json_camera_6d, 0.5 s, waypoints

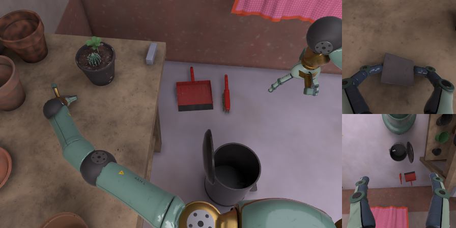R 281 -53 668, 1 50 86, -99 -9 7, 83, tips 0 -50 96, 0 49 97. L -366 -52 1001, -19 -23 95, 96 -24 14, 38, tips 0 24 84, 0 -26 85. Camera 1716, -1 -50 -86
{"right": {"position": [0.281, -0.053, 0.668], "rotation": [-0.109, 0.860, -0.499, -0.994, -0.088, 0.066], "gripper": 0.083, "thumb": [0.000, -0.050, 0.096], "index": [0.000, 0.049, 0.097]}, "left": {"position": [-0.366, -0.052, 1.001], "rotation": [-0.193, -0.943, -0.271, 0.962, -0.237, 0.138], "gripper": 0.038, "thumb": [0.000, 0.024, 0.084], "index": [0.000, -0.026, 0.085]}}

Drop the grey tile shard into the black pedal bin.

{"right": {"position": [0.281, -0.053, 0.668], "rotation": [-0.109, 0.860, -0.499, -0.994, -0.088, 0.066], "gripper": 0.083, "thumb": [0.000, -0.049, 0.096], "index": [0.000, 0.049, 0.097]}, "left": {"position": [-0.366, -0.050, 1.003], "rotation": [-0.193, -0.943, -0.271, 0.961, -0.237, 0.139], "gripper": 0.021, "thumb": [0.000, 0.020, 0.083], "index": [0.000, -0.018, 0.083]}}
